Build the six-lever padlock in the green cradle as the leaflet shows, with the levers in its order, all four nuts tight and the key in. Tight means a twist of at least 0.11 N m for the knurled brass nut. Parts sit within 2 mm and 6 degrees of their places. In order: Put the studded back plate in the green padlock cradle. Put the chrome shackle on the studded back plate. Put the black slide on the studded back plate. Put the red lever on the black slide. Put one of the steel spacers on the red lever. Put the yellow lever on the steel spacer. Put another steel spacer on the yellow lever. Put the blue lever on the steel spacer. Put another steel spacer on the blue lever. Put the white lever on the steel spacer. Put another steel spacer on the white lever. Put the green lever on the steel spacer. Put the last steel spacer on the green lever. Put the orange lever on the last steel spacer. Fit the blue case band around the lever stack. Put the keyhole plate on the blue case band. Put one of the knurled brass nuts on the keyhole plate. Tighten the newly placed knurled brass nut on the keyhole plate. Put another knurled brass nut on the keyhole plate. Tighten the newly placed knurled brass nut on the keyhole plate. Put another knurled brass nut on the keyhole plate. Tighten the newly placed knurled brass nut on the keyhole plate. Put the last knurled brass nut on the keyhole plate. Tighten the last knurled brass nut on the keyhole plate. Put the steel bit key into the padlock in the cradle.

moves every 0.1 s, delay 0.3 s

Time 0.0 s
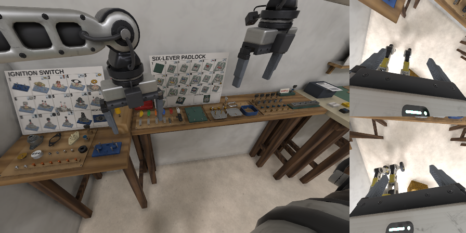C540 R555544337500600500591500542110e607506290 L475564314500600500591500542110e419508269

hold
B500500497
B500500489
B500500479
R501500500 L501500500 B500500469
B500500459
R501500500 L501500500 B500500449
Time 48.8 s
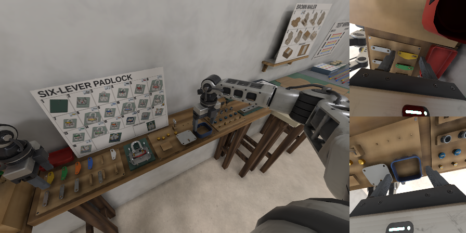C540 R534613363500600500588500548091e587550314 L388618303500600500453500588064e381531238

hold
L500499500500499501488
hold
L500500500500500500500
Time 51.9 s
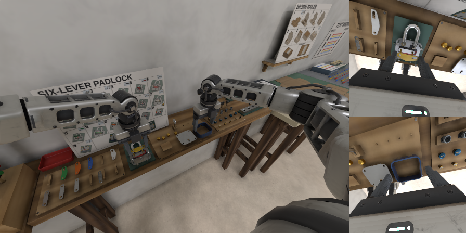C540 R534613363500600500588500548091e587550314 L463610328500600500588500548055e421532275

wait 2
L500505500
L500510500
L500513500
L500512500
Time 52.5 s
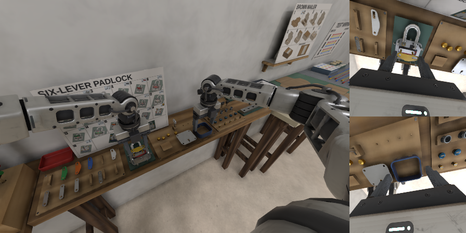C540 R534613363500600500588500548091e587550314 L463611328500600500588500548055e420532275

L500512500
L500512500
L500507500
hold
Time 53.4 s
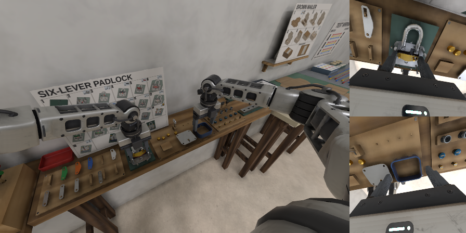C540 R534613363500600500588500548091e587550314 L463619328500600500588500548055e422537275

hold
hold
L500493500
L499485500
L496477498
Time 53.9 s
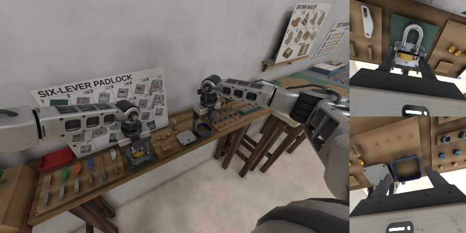C540 R534613363500600500588500548091e587550314 L463619328500600500588500548061e422537275

L491475493
L477484484
L463495475
L455501470e459491474
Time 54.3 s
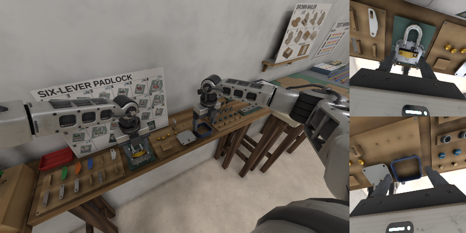C540 R534613363500600500588500548091e587550314 L462613328500600500588500548061e420534275

L454503469500500500460e460492470
L454506469e463495468
L454508469e466497466
L456509470
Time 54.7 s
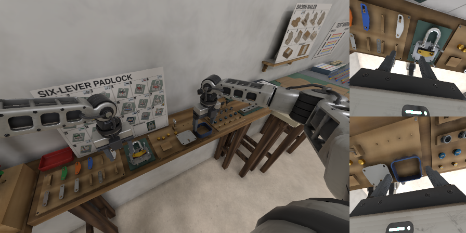C540 R534613363500600500588500548091e587550314 L448608318500600500588500548061e405528266

L460508472
L468506478
L476505484
L485507490
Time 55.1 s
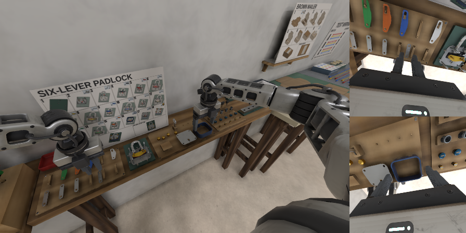C540 R534612363500600500588500548091e587550314 L428611305500600501588499548021e390526251

L492508495
L496506498
hold
hold
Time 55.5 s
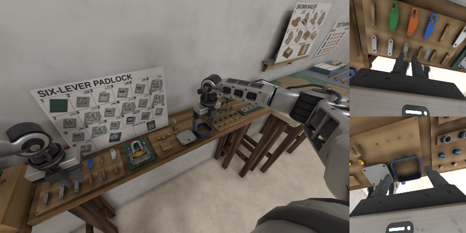C540 R534612363500600500588500548091e587550314 L417614297500600501588499548021e383528241

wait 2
L500503500
L499507499499500500500
L499509499
L500508500
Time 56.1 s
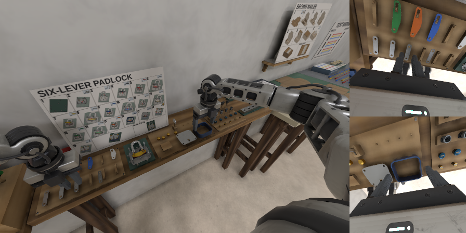C540 R534612363500600500588500548091e587550314 L416616297500600500588500548021e383528241

hold
hold
L500500500500500500488
hold
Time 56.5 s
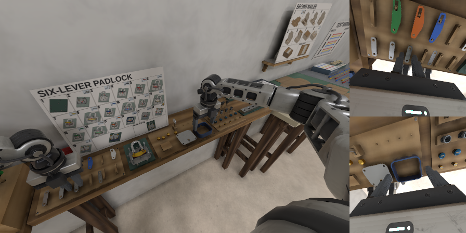C540 R534612363500600500588500548091e587550314 L416619296500600499588500548021e383530242

hold
L500500500500500500497
L500500500500500500496
hold
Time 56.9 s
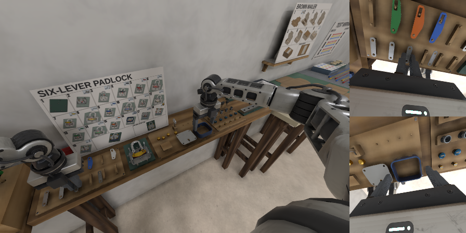C540 R534612363500600500588500548091e587550314 L416619296500600499588500548012e383530242

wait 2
L500494500
L501488501500499500500
L507488505500493500500
L516491511500486500500e508494513
L527492518500475500500e515494523
L536491524500466500500e522496531
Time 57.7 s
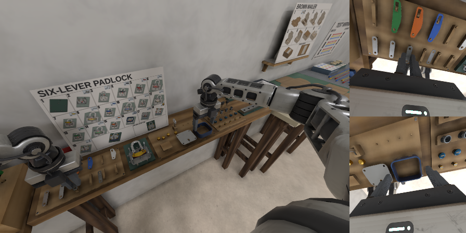C540 R534612363500600500588500548091e587550314 L416616297500600499587500550012e383529242

L541491529501460500500e527497534
L544490531501457500500
L543491529500457500500
L541492527500458500500
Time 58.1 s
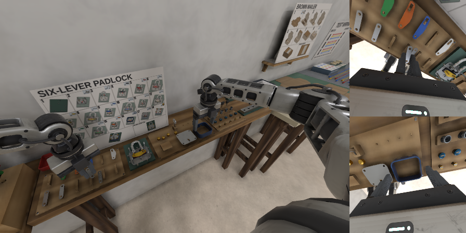C540 R534612363500600500588500548091e587550314 L429612305500600499559500581012e389527251

L541495527501460500500
L540497527501464500500
L534499524501468500500
L527501518501472500500
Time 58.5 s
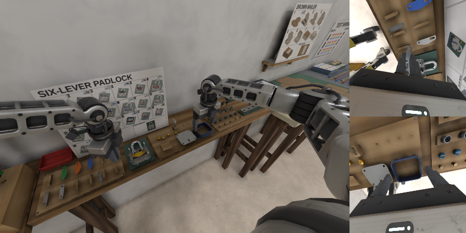C540 R534613363500600500588500548091e587550314 L448609318500600499499501600012e404527265

L517504512501482500500
L509506507500493500500
L503505503500498499500
L501502500
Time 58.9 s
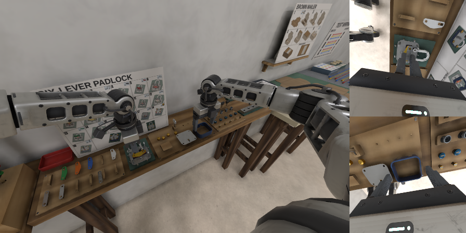C540 R534613363500600500588500548091e587550314 L462609327500600500455500589012e418529274

hold
hold
hold
hold
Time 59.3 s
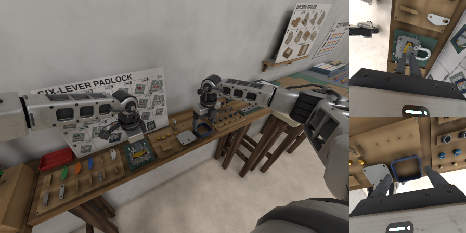C540 R534613363500600500588500548091e587550314 L463610329501600500452500588012e421531275

hold
L500505500500501501500
L501510501
L501512501
L500511500
L500511500
L500510500
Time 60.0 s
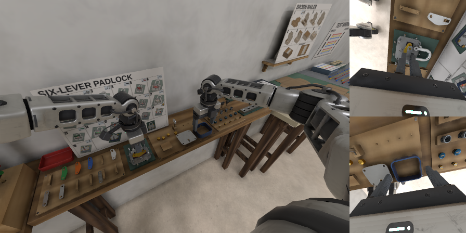C540 R534613363500600500588500548091e587550314 L463613329500600500453500588012e422532275

L500506500
hold
hold
L500500500500500500514
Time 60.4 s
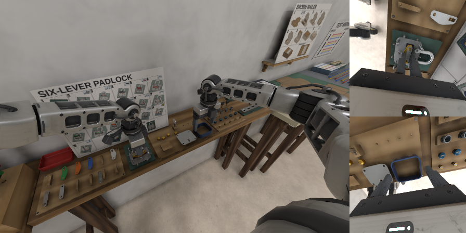C540 R534613363500600500588500548091e587550314 L463617329500600500453500588012e423535276

L500500500500500500505
hold
hold
hold
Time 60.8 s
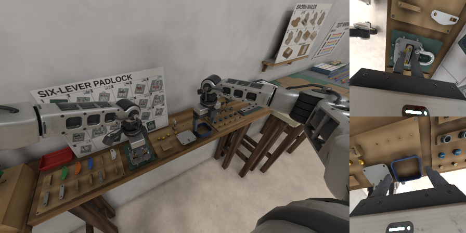C540 R534613363500600500588500548091e587550314 L463618329500600500453500588026e423535276

hold
L500492500
L499484500
L493479499
L484479496e486483494
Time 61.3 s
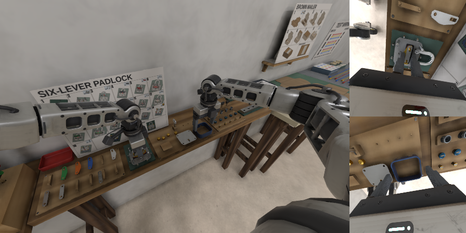C540 R534613363500600500588500548091e587550314 L463617329500600500453500588017e423535276

L467486492e475484488
L453495489
L445502488
L444505488500501500540
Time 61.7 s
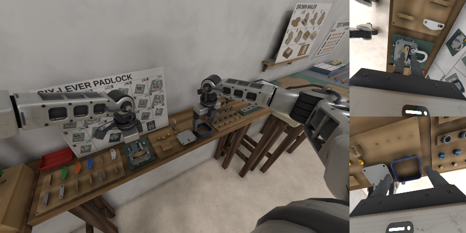C540 R534613363500600500588500548091e587550314 L458609328500600500453499588017e419529274

L446508488500501500540
L450510488499500500536
L459510490499500500500
L470508493
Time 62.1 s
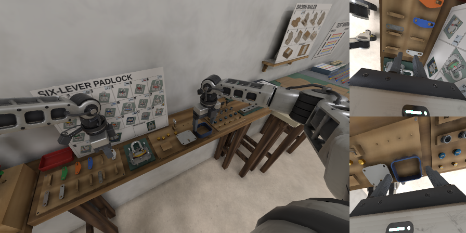C540 R534613363500600500588500548091e587550314 L435610322500600501453499589044e404527265

L482508496
L490509498
hold
L499502500
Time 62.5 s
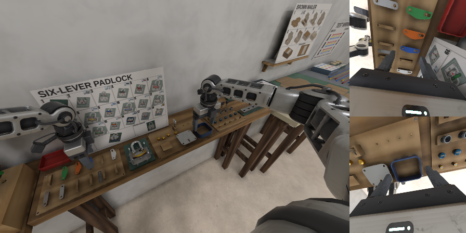C540 R534613363500600500588500548091e587550314 L418614318500600500454500589064e395530257

hold
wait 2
L499504500500499500500
L499508501500498500500
L499509501
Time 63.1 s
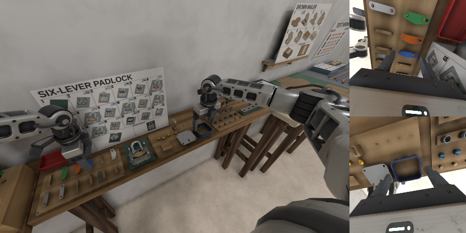C540 R534613363500600500588500548091e587550314 L417616318500600500454500589064e394531256

L500507501
L500504500
hold
hold
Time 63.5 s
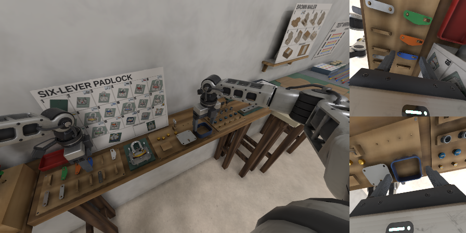C540 R534613363500600500588500548091e587550314 L416619318500600500452500588064e394533257

L500500500500500500488
hold
hold
L500500500500500500495
hold
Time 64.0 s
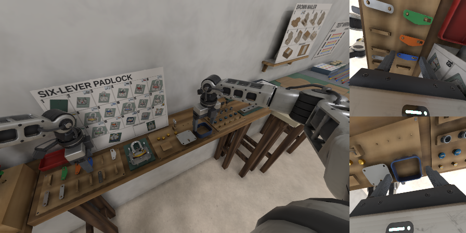C540 R534613363500600500588500548091e587550314 L416620318500600500452500588055e394533257

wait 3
L500493500
L502487500500502500500
L510486502500510500500
L521489505500521500500
L535489508500533500500e515493514
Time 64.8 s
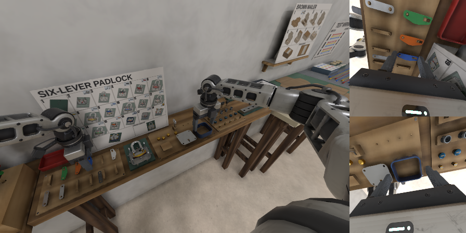C540 R534613363500600500588500548091e587550314 L417618318500600500452500588055e394533257

L543487509500542500500
L547487510500546500500
L548490510500547500500
L548495510500547500500
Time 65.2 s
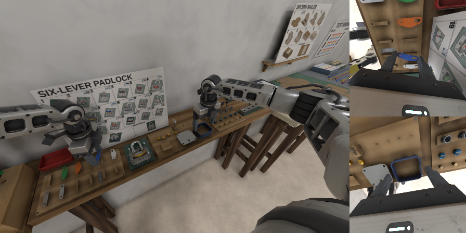C540 R534613363500600500588500548091e587550314 L428612321500600500489500599055e398530260

L547497511500546500500
L542499510500543500500
L536501507500538499500
L524504504500524499500
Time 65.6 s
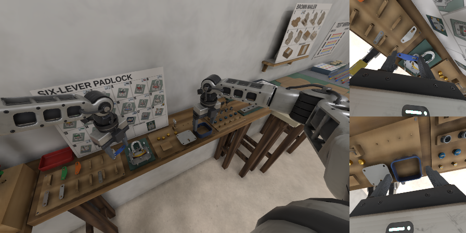C540 R534613363500600500588500548091e587550314 L449609325500600500557500582055e408530268

L513507503500510500500
L505505502501503500500
hold
L499500500500500500500
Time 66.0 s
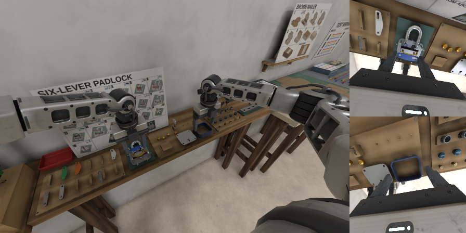C540 R534613363500600500588500548091e587550314 L462609328500600500587500548055e419533274

hold
hold
hold
hold
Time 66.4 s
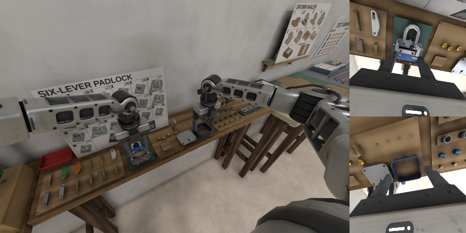C540 R534613363500600500588500548091e587550314 L463610328500600500588500547055e420534275

L500504500
L500509499500499500500
L500511499
L500511500
L500511500
L500510500
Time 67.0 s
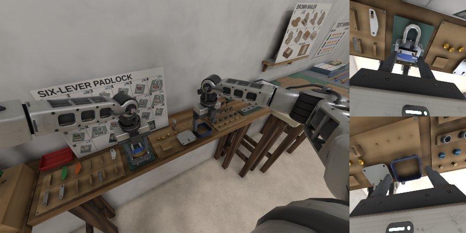C540 R534613363500600500588500548091e587550314 L463613328500600500588500548055e420535275

L500506500
hold
hold
L500500500500500500514
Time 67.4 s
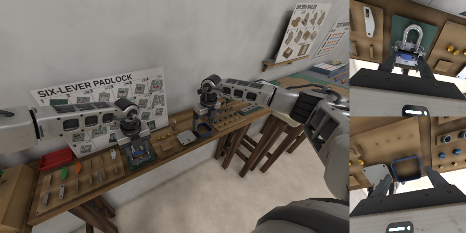C540 R534613363500600500588500548091e587550314 L463617328500600500588500548055e421537275

L500500500500500500506
hold
hold
hold
hold
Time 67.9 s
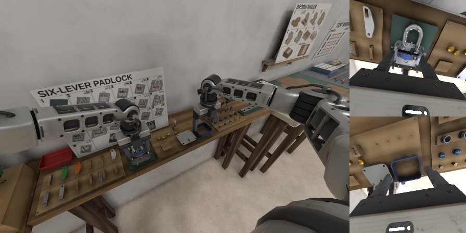C540 R534613363500600500588500548091e587550314 L463618328500600500588500548061e421538275

L500492500
L499483499
Re500500500 L491479495e489482496
L481480488
L467487479
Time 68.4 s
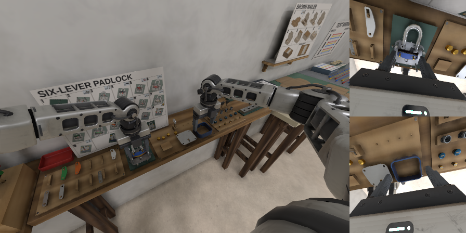C540 R534613363500600500588500548091e587550314 L463615328500600500588500548061e421537275

L455496471
L449502467
L449505466500500500460
L449506466
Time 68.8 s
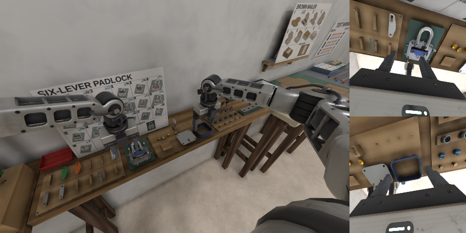C540 R534613363500600500588500548091e587550314 L452608321500600500588500548061e411530270

L449507466
L450508467e471499460
L452508469e476499461
L461506474499499500500e483500468
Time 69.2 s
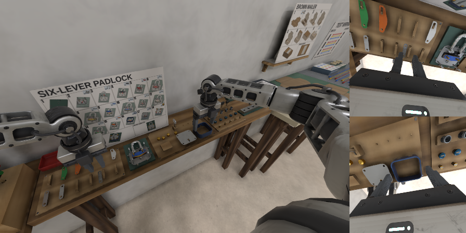C540 R534613363500600500588500548091e587550314 L429610306500600501588499548021e392528254

L471505480
L482506488
L490508494
L495506497
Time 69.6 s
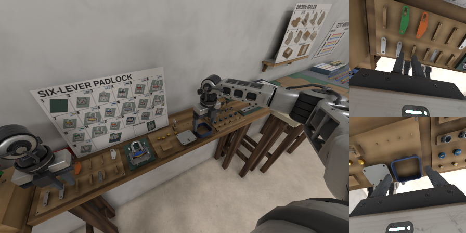C540 R534612363500600500588500548091e587550314 L411613294501600500587499549021e381528237

L499502499
hold
hold
hold
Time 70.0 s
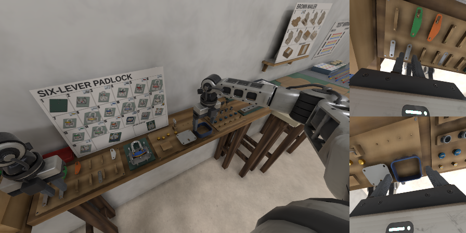C540 R534612363500600500588500548091e587550314 L407615291500600500587500549021e379529232

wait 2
L499504501500501501500
L499508501
L499509501500501500500
L499507500
L500504500
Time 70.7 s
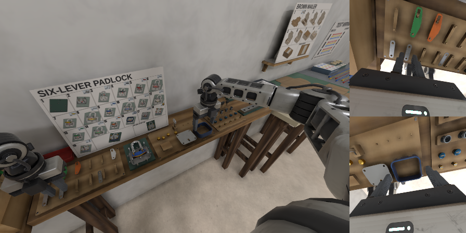C540 R534612363500600500588500548091e587550314 L407617291500600500588500548021e379529233

hold
hold
L500500500500500500488
hold
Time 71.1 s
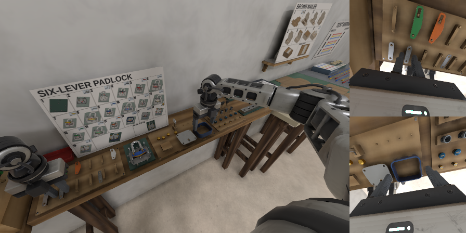C540 R534612363500600500588500548091e587550314 L407619292500600500588500547021e379531234

L500500500500500500497
hold
L500500500500500500496
hold
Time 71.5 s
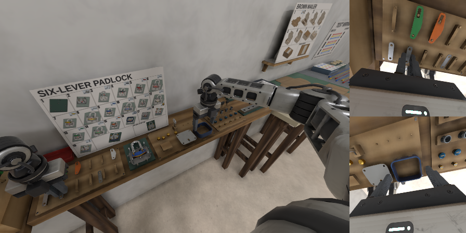C540 R534612363500600500588500548091e587550314 L406619292500600500588500547012e379531234

hold
L500493500
L502487501500499500500
L510487507500492500500
L520492514500484500500
L533493522500474500500
L543492528500465500500e522496539
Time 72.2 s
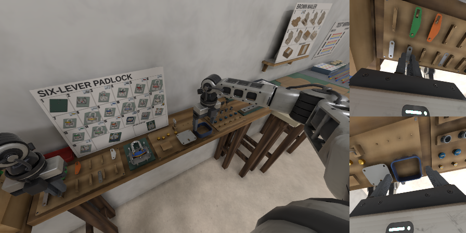C540 R534612363500600500588500548091e587550314 L407616292500600500587500549012e379529233

L549491532500461500500e528495543
L552491534501459500500e533498543
L552492533501458500500e535500539
L550492532501458499500e538499536
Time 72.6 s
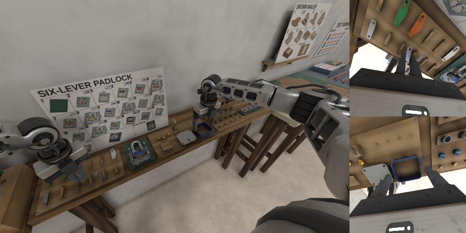C540 R534612363500600500588500548091e587550314 L423613302499600499558501581012e385528245

L548494531501461499500e539502532
L545496530501464500500e540504528
L539498526500469500500
L532500521500474500500
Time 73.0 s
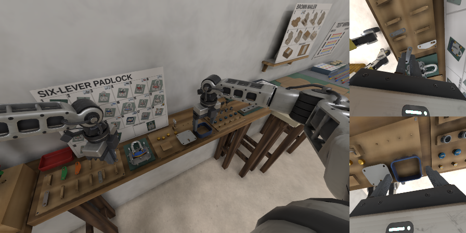C540 R534613363500600500588500548091e587550314 L445609317500600500499500600012e401527263

L521504513501483500500
L511507507501491500500
L504506503
L501502501
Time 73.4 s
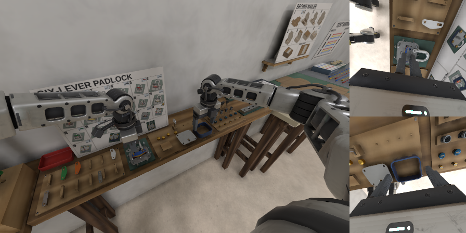C540 R534612363500600500588500548091e587550314 L461608327500600499457500590012e418530273

hold
hold
hold
hold
hold
